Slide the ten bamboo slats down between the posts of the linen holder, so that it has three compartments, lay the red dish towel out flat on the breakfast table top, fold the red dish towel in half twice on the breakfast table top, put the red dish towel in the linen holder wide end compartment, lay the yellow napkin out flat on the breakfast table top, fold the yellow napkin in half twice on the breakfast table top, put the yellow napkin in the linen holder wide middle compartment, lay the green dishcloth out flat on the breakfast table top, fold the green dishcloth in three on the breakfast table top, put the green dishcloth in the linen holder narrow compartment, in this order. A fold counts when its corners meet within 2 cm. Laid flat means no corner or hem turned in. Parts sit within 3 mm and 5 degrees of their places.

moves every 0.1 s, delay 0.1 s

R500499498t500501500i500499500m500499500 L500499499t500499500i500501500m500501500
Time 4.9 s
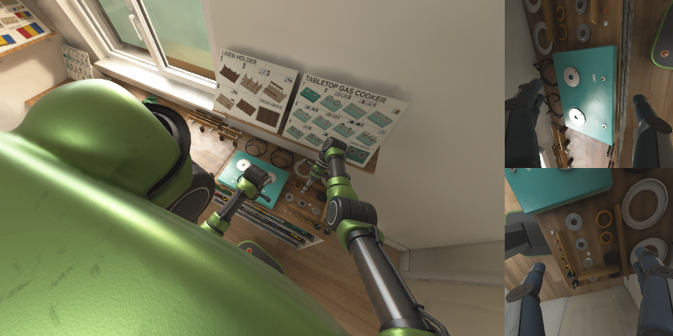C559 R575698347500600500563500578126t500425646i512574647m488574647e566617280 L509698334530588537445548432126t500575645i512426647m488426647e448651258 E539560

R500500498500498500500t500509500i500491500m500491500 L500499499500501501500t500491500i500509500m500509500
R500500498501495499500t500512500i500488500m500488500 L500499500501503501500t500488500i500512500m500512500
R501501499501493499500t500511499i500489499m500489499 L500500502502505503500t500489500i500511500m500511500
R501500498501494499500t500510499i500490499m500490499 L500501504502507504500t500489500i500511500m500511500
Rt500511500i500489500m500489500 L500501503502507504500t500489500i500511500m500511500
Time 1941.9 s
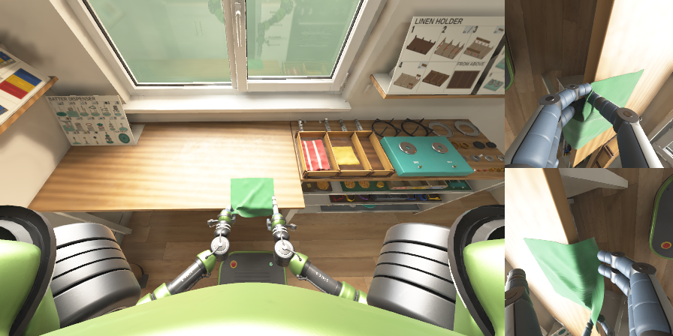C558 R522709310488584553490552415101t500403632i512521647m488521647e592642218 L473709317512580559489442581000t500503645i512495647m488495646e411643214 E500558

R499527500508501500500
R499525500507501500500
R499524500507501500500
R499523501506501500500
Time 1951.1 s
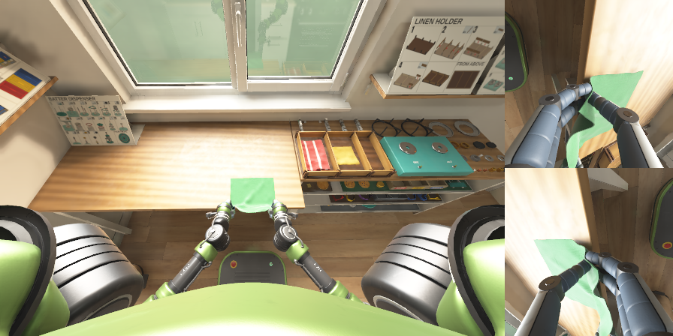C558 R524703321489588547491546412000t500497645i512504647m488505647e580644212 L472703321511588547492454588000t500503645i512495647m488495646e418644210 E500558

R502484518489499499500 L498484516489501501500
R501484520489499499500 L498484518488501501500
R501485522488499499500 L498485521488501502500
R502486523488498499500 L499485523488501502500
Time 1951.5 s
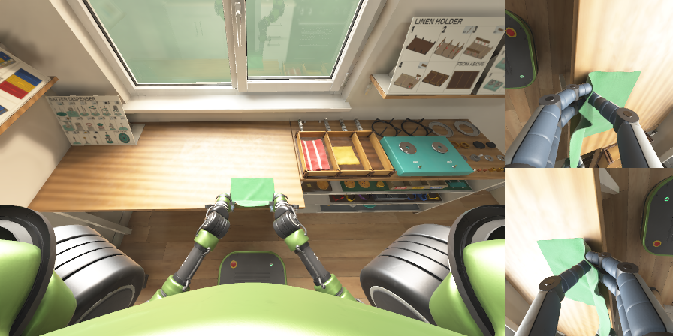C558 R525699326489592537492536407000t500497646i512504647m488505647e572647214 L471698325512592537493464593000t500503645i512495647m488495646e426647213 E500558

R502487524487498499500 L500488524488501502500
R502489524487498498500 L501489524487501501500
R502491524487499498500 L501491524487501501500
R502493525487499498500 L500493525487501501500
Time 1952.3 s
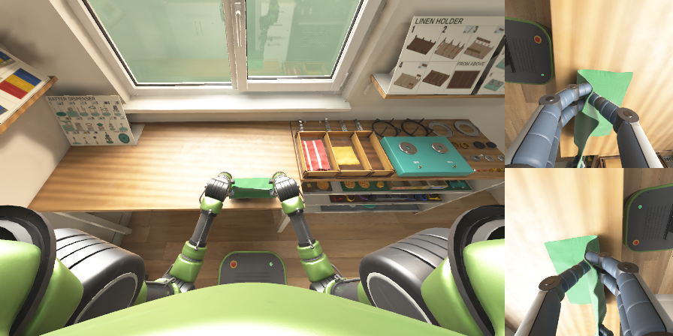C558 R525693340491599510495510401000t500497646i512504647m488505647e557654236 L471693340509599510496490599000t500503645i512495647m488495646e440654236 E500558

R500498525487499499500 L499497526487501501500
R501499524488499499500 L498498526488501501500
R501500524489499499500 L499499525488501501500
R501500523490499499500 L499501524490501501500
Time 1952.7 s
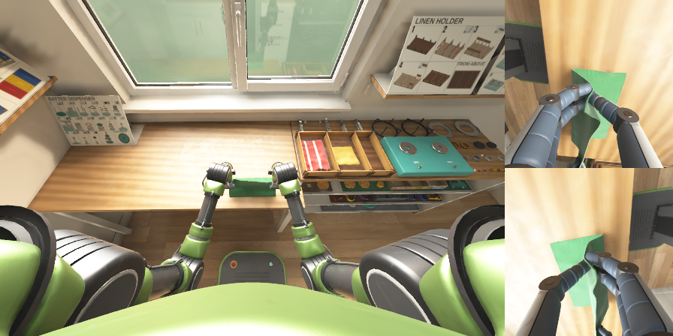C558 R525693348492600496496496400000t500497646i512504647m488505647e552654251 L471693348508600496497504600000t500503646i512495647m488496646e445654251 E500558

R501502523490499500500 L499503523490501501500
R500504523491499500500 L499506522491501500500
R500507522491500500500 L500509522491501500500
R501509521491500500500 L500510521491500500500
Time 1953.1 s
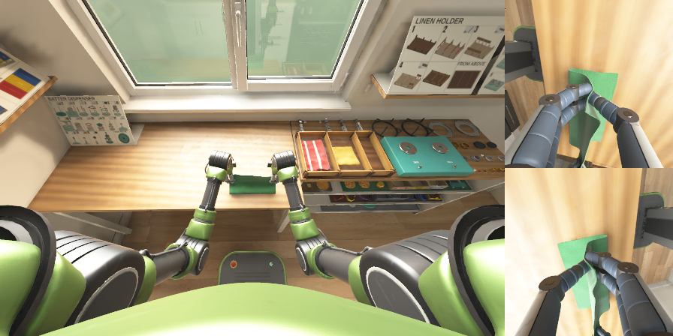C558 R525694355492598485498484401000t500497646i512504647m488505647e549652264 L471694355508599485498515599000t500503646i512495647m488496646e448652264 E500558

R502510520491500500500 L500510521491500500500
R502509520492500500500 L499510520492500500500
R501509519492500500500 L499509519492501500500
R501509517493499500500 L500509518493501500500
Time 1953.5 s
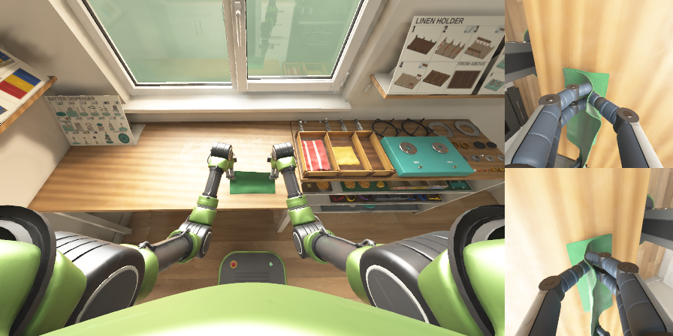C558 R526697362492596475498475403000t500497646i512504647m488505647e547649275 L471697362508596475499525597000t500503646i512495647m488496646e449649275 E500558

R501510516493499500500 L500509518493501500500
R502510517494499500500 L500509517494500500500
R502510517494500500500 L500510516494500500500
R501510516494500500500 L500510515494500500500
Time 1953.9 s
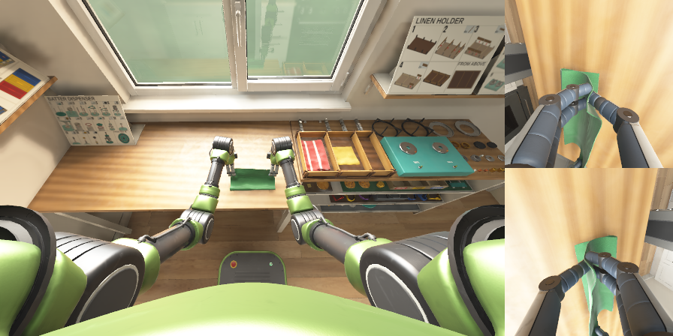C558 R526700367492594467499467406000t500497646i512504646m488505647e546646284 L471700368508594467500533594000t500503646i512495647m488496646e451645284 E500558

R500510514495500500500 L500509512495500500500
R499508511496500500500 L500507510496500500500
R499506507497500500500 L499505506497500500500
R500503503
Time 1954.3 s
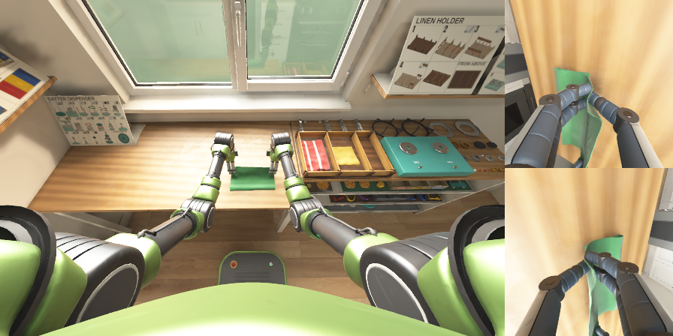C558 R526703372492592461500461408000t500497646i512504646m488505647e545641292 L471703372508592461500540592000t500503646i512495647m488496646e452641292 E500558

hold
hold
hold
R501500500501500500500 L500500499501500501500
R501501500503500500500 L499501500503500501500
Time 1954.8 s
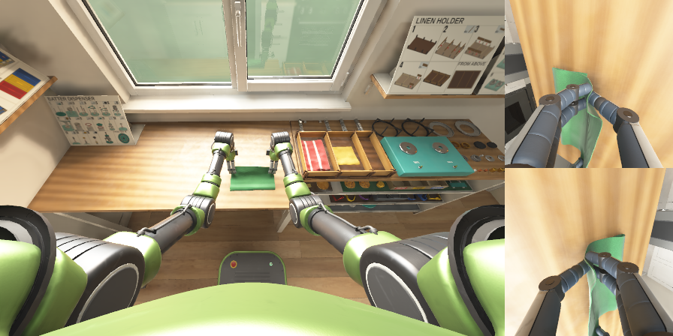C558 R526704373492591459500459409000t500497646i512504646m488505647e545640294 L471703373508591459500541591000t500503646i512495647m488496646e452640294 E500558

R501501499504501500500 L499501500504500501500
R501500498506501499500 L499501499506499500500
R501499497510501499500 L500499497510499500500
R501498494513501499500 L500498494513499500500
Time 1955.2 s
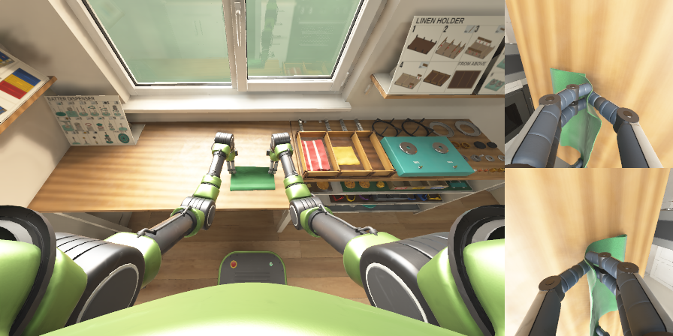C558 R526704373491592462499462407000t500497646i512504646m488505647e545641292 L471704373508592462500538593000t500503646i512495647m488496646e452641292 E500558

R501496491516501499500 L500496491516499501500
R501493487518501499500 L500494488518499501500
R500494486519501499500 L499494486519499501500
R500495486519501499500 L499495486519499501500
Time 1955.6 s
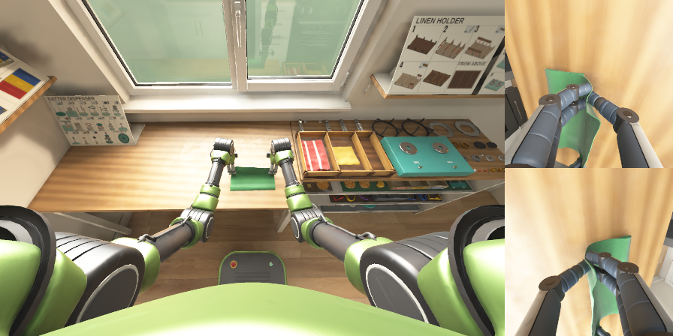C558 R526703372492596474498474403000t500497645i512504647m488505647e546646282 L471703372508596474499526597000t500503645i512495647m488496646e451646282 E500558

R500497487518501499500 L499497487518498501500
R501499487517502499500 L499497487517499501500
R501499487516502499500 L499498487516499500500
R500500488516501499500 L499498486516499500500
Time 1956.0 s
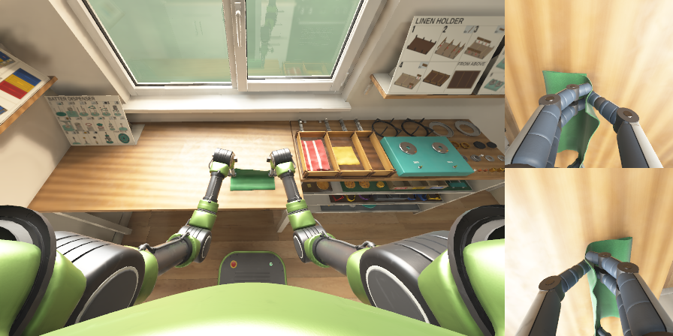C558 R526702369493600496497496400000t500497645i512504647m488505647e548651269 L471702369507600496497504600000t500503645i512495647m488496646e449651269 E500558

R500500487516501499500 L499499486516499500500
R500501487516501500500 L499500486516499501500
R501502486515501500500 L499502487515499501500
R501503486514501499500 L499503487514499501500
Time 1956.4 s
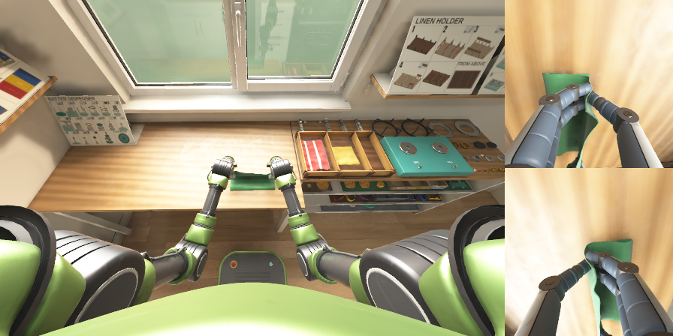C558 R526702366493599513495513401000t500498645i512504647m488505647e551654257 L471702365507599513496487599000t500503645i512495647m488496646e446654257 E500558

R501504487514501499500 L499504488514499500500
R501503489514501499500 L499504489514499500500
R501504490512501499500 L499505489512499500500
R501503490511501500500 L499505490511499501500t500471480
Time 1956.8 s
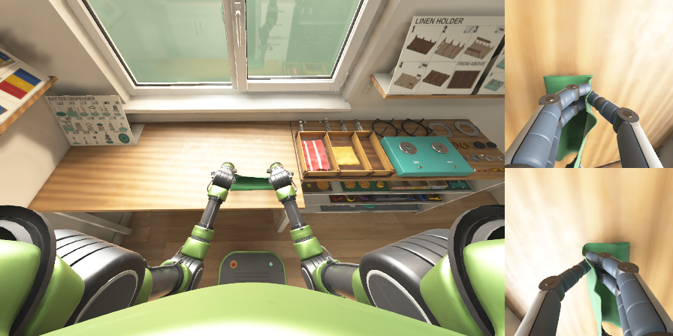C558 R526703363494596528494527404000t500498645i512504647m488505647e553654248 L471703362506596528495473596000t500502645i512495647m488496646e444654247 E500558

R500504490510501500500 L499505490510499501500
R500504491510501500500 L499505490510499501500
R500504492509500499500 L500505490508499500500
R500503493507500499500 L500504492507500500500
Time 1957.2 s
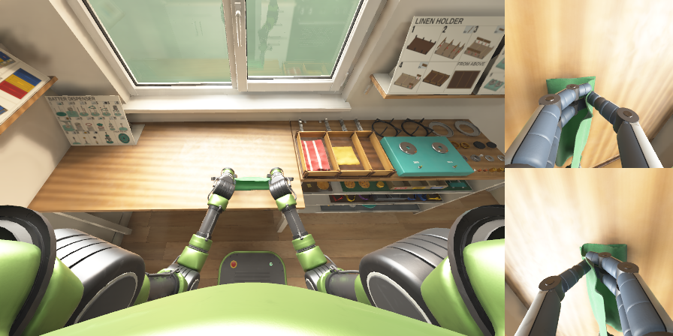C558 R526704360495592538493538408000t500498645i512504647m488505647e555654241 L471704360505592538494462592000t500502645i512495647m488496646e442654241 E500558

L500502494
hold
hold
hold
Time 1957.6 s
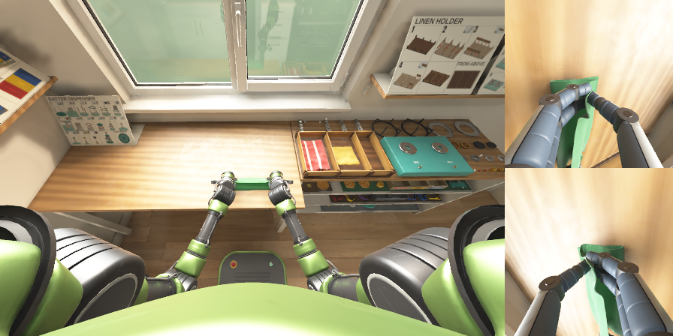C558 R526705359495590543493543410000t500498645i512504647m488505647e556654239 L471705359505590543494457590000t500502645i512495647m488495646e441654237 E500558

hold
R501500499499500500500t500525483i500480489m500479488 L499499499499500500500t500475483i500522488m500520489
R501500499497500500500t500509493i500494495m500493494 L500499499496500500500t500491493i500507494m500506495
R500499500493500500500t500488499i500510499m500509498 L500499499493500500500t500512499i500491498m500490499
R500499500490499500500t500481501i500516500m500515500 L500500499490500500500t500519501i500485500m500485501
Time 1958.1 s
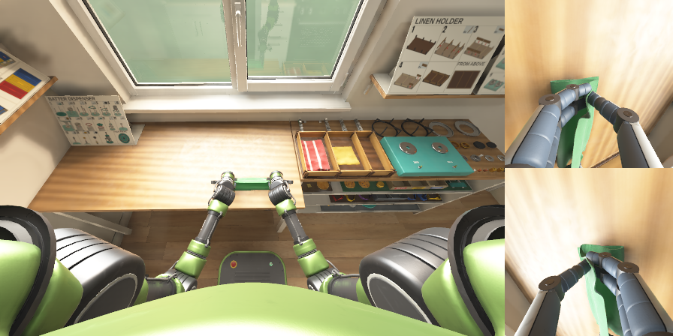C558 R526705359495590542494542410000t500498645i512505646m488506647e556654239 L471705359506590542494458590000t500503645i512495647m488495646e441654238 E500558

R499500501485499501500t500479502i500517501m500516501 L500500500485501500500t500520502i500484501m500484502
R500501501482499501500t500488501i500510501m500510501 L500499501482502500500t500512501i500490501m500490501
R500501501481498501500t500497500i500503500m500503500 L500500501481502499500t500503500i500497500m500497500
R500501500483498501500 L500500500483502499500
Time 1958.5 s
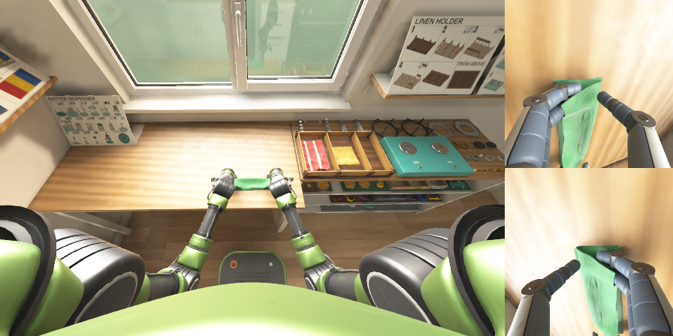C558 R526706360495595530494529405026t500477645i512521646m488521647e554654244 L471706359506595530495471595026t500522646i512479647m488479647e443654243 E500558

R500501500484498501500 L500501500485501499500
R500502500485499501500 L500502499485501500500
R500503500483499501500 L500503499483501500500
R500504500481499501500 L500504500480502500500
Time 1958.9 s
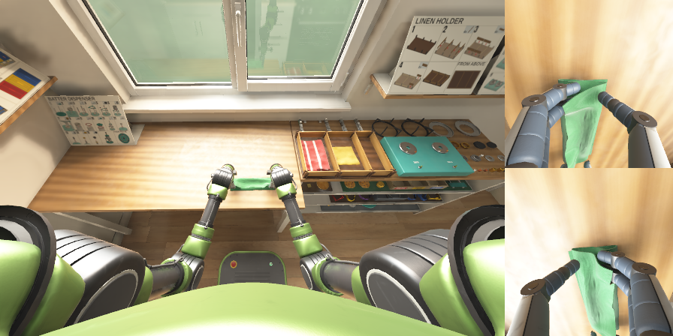C558 R526707359493599512495511401026t500478645i512521646m488521647e552654252 L471706358507599512496488599026t500522645i512479646m488479647e445654250 E500558

R500503500479498501500 L500505500479502499500
R500503500480498501500 L500504500480502499500
R500502500483499500500 L500504500484501499500
R500503500488499500500 L499503500488501500500
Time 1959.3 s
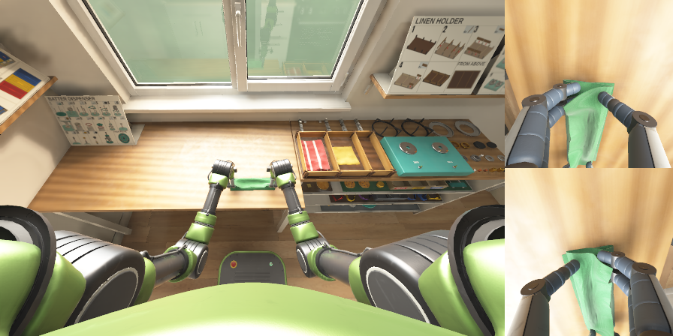C558 R526708359492599490497490401025t500478645i512521646m488521646e550653262 L471708358507599490498510599025t500522645i512479646m488479647e447653261 E500558

R500502500492500500500t500502500i500499500m500498500 L499503499492500500500
R500502499495499500500t500505498i500497499m500496499 L500502500494500500500
R500501499497500500500t500507498i500495499m500494499 L500502499
Rt500504499m500496499
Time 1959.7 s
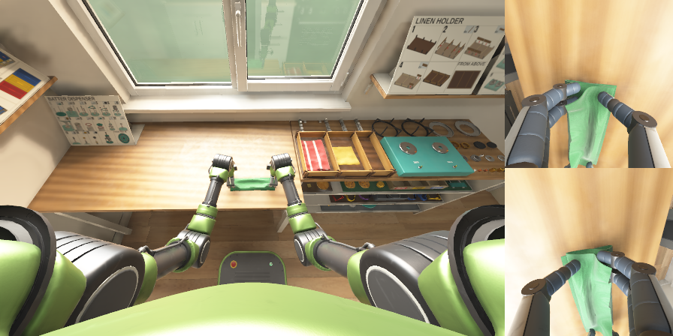C558 R526709359492597479498479402022t500480645i512520646m488519646e548651269 L470709358508598479498521598025t500521645i512479646m488479647e448652267 E500558

Rt500501500i500498500m500499500
Rt500499501 L500502498t500501501
R500500499i500501501
Rt500498501
Li500484501m500485501
Li500478503m500478503
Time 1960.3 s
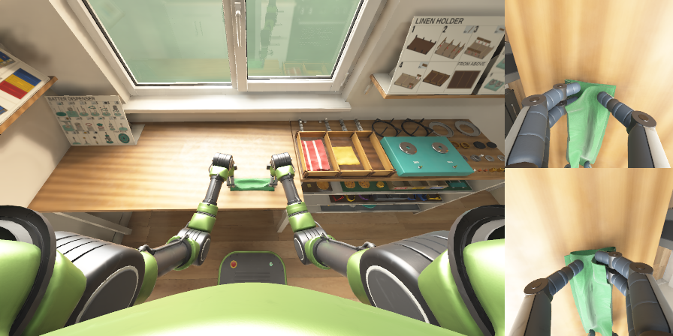C558 R526709359492597478498478403016t500484644i512517646m488516646e548651269 L470709358508597478498522597024t500521645i512479646m488479647e448651269 E500558

Rt500498501 Li500478502m500478502
Rm500501501 Li500478500m500478500
Li500478498m500478498
Li500481498m500481498
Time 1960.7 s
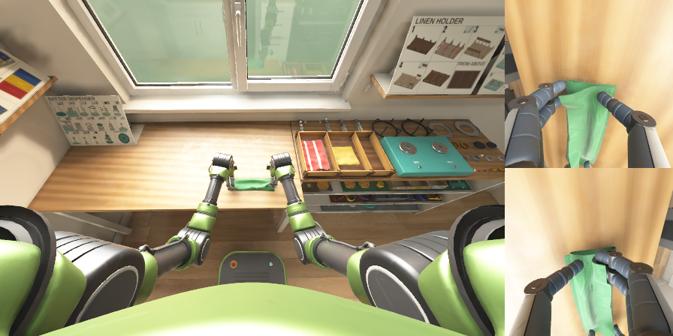C558 R526709359492597478498478403016t500484644i512517646m488517646e548651269 L470709358508597478498522597049t500521645i512455649m488455649e448651269 E500558

Lm500488498
Li500495499
hold
hold
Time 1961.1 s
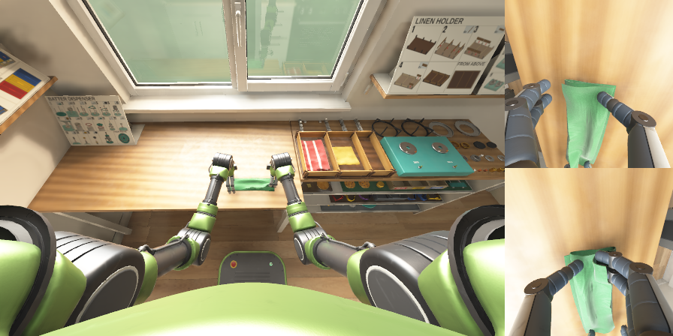C558 R526709359492597478498478403017t500484644i512517646m488517647e548651269 L470709358508597478498522597067t500521645i512437647m488437647e448651269 E500558

hold
Ri500507500m500507500
Ri500516501m500515501
Ri500522503m500522503
Ri500522502m500522502
Ri500522500m500522500
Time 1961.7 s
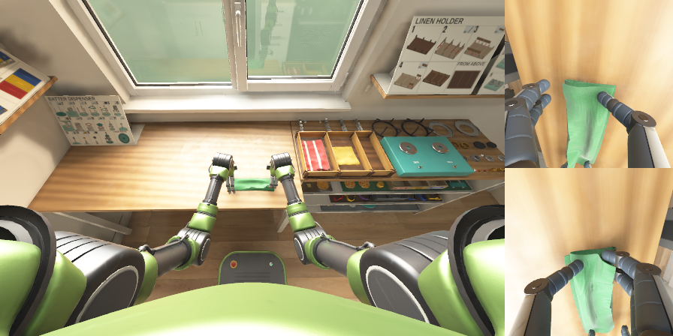C558 R526709359492597478498478403030t500484644i512531648m488531648e548651269 L470709358508597478498522597068t500521645i512436647m488436647e448651269 E500558

Ri500522499m500522498
Ri500519498m500520497
Ri500513498
hold
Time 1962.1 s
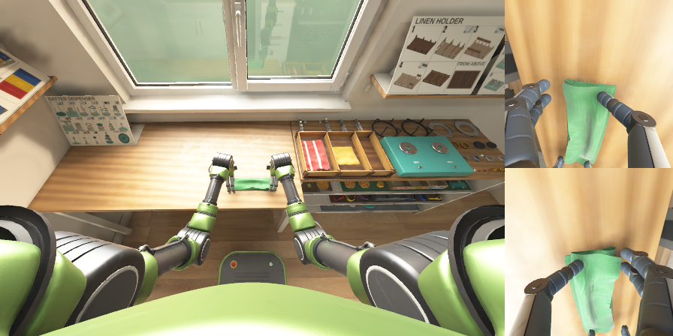C558 R526709359492597478498478403056t500484644i512557648m488557648e548651269 L470709358508597478498522597068t500521645i512436647m488436647e448651269 E500558

hold
Rm500501500
hold
R500499499 L500501498
R500497500 L500499498
R500493500 L500494498
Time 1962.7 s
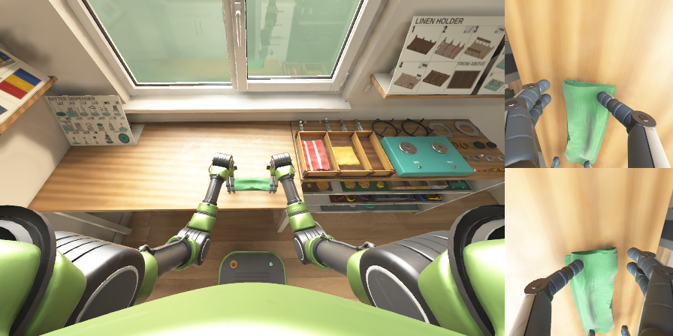C558 R526709359492597478498478403063t500484644i512563647m488564646e548651269 L470709358508597478498522597068t500521645i512436647m488436647e448651269 E500558

R499488500 L500489498
R500482499502500500500 L501483499503500500500
R500479499505500500500 L501479500506500500500
R501475499508500500500 L501474499508500500500
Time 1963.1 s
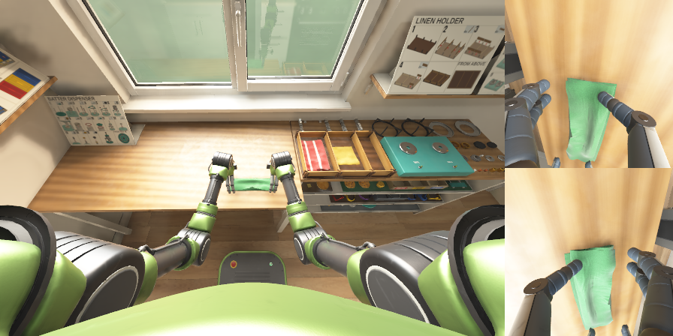C558 R526706359492597478498478403065t500482645i512564647m488564646e548651269 L470706358508597478498522597069t500522646i512436647m488436647e448651268 E500558

R502473499509500500500 L501471499509499500500
R501474500508501500500 L500473500507499501500
R501478500506501499500 L499479500506499501500
R500486500 L499487501
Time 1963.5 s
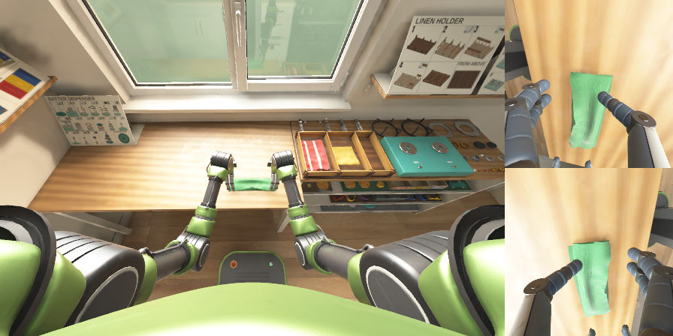C558 R526698359492599487497486401065t500482645i512564647m488564646e549652265 L471698358508599487498514599069t500522646i512436647m488436647e448652264 E500558

hold
hold
hold
hold
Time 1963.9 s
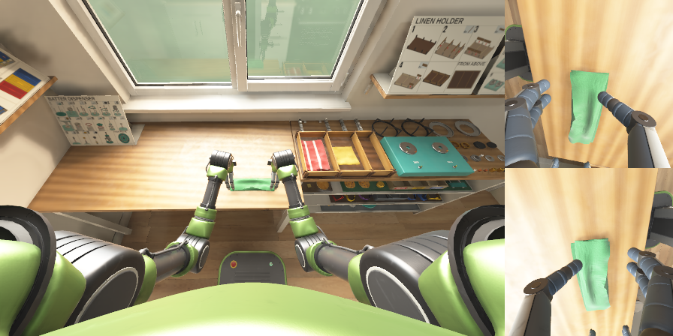C558 R526695359493599490497489401065t500482645i512564647m488564646e549652265 L471695358507599490497511599069t500522646i512436647m488436647e448652264 E500558

R499501498503500500500t500489500i500491500m500491500 L501501498502500500500t500507500i500507500m500508500
R497503496505500499500i500488500m500488500 L502503497505500501500i500511500m500511500
R495506494509500498500i500488500m500488500 L503506495509500502500i500511500m500511500
R494508492512500497500t500497500i500488500m500488500 L504509494512500503500i500511500m500511500
R493510491514500496500i500488500m500488500 L505510494515500503500i500511500m500511500
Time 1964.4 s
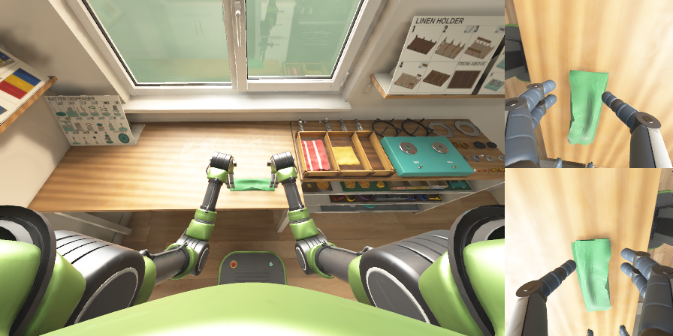C558 R525696359494600494496494400064t500472645i512553646m488553646e549653262 L471696358506600494497507600065t500528646i512446647m488446647e447653261 E500558

R494511491515500496500i500488500m500488500 L504512494515500504500i500511500m500511500
R494512492516500496500i500488500m500488500 L504512495516500504500i500511500m500512500
R495513494515500497500i500488500m500488500 L503512496515500504500i500512500m500512500
R497514495513500497500i500493500m500493500 L503513497513500503500i500512500m500512500
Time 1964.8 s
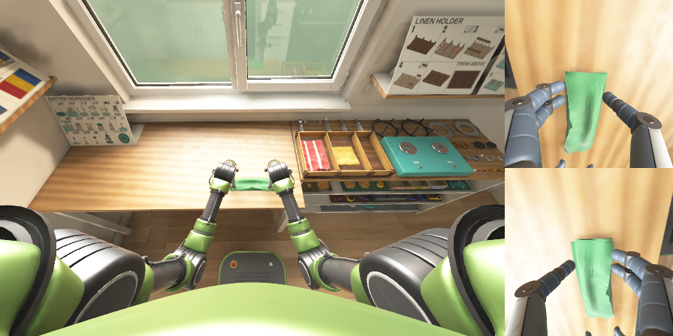C558 R524699357498600509496509400050t500471645i512539647m488539647e551654253 L472700357502600509497491600053t500529646i512459647m488459647e446654252 E500558

R498515497509500498500t500507498i500496499m500496499 L501515498509500502500t500498499i500502500m500502500
R499516498506500499500t500499500i500497500m500497500 L501517499506500501500t500489497i500506499m500506499
R499516499504500500500t500504500i500496500m500496500 L500517500504500500500t500499499i500502499m500502499
R499515500503500500500t500510497i500490498m500490498 L500516500503499500500t500495499i500508499m500508499
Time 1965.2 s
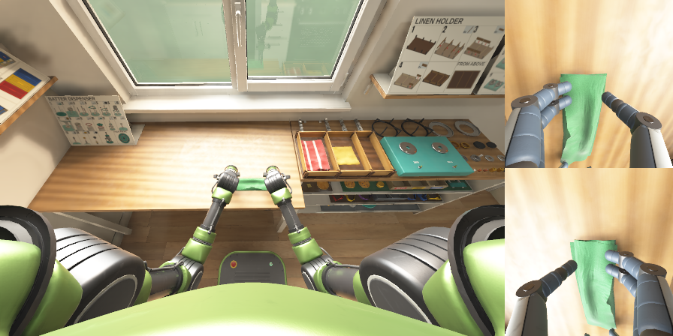C558 R523704357501598521497521402040t500474644i512531646m488532646e553654247 L473704357499598521498479598041t500525645i512467647m488468647e444654247 E500558

R500512500503500500500t500501500i500499500m500499500 L500512500503500500500t500507501i500503500m500502500
R501507499t500494502i500501501m500500501 L499508499
R502504499t500491502
R504501499t500495501 L497502499
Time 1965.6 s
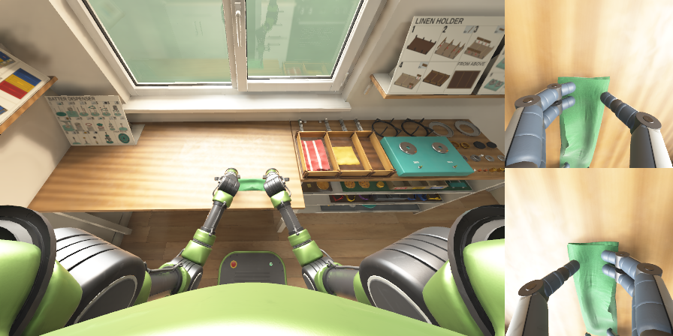C558 R523708357501597524497524403034t500476645i512527646m488527646e554654246 L473708357499597524497476597037t500527645i512473646m488473646e444654246 E500558

R505502499 L496502500i500499501m500499501
R505502499m500501500 L495502500
R504502499 Li500498501
Ri500502501 L496501499
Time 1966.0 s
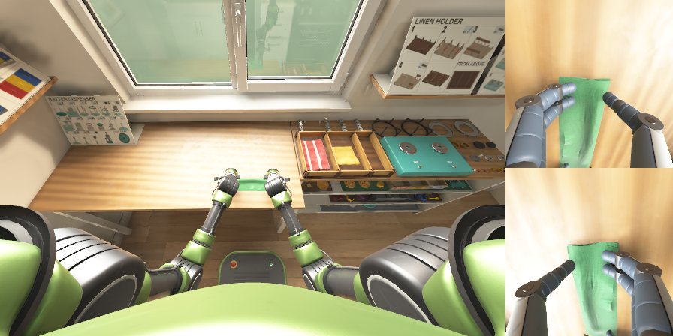C558 R524708357500597524497524403039t500471645i512527646m488527647e554654246 L472708358499597524497476597039t500529645i512473646m488473646e444654246 E500558

R503500499i500503501 L497500498
R503496499 L498495498i500497501
R503490499m500502501 L499490498
R502484499i500504501 L499484498i500497501m500498500
